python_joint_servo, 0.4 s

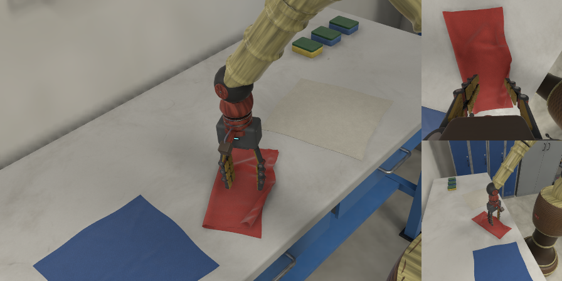R joints -2 23 34 89 -2 37 67, 591 16 57, -4 -2 -100, -89 -44 5, 64. Torso joints 324. Camera -4 592 868, 60 -49 -63, -68 -73 -8
arm.servo_j([-0.038, 0.393, 0.587, 1.549, -0.036, 0.648, 1.177])
arm.gripper.move(0.064)
torso.move(0.324)

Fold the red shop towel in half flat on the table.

arm.servo_j([-0.087, 0.383, 0.588, 1.555, -0.013, 0.654, 1.391])
arm.gripper.move(0.041)
